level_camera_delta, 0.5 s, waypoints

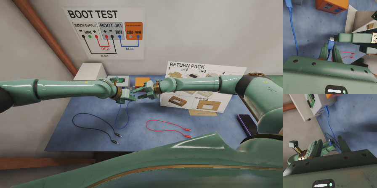R -26 480 331, -87 50 5, 49 86 -13, 50. L -54 490 302, 55 81 22, 83 -50 -24, 16. Base. Head -13 55. Camera 602, 0 82 57, 100 0 0

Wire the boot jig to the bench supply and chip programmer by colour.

R661404449488523439500 L544533535503484531484 B500500500
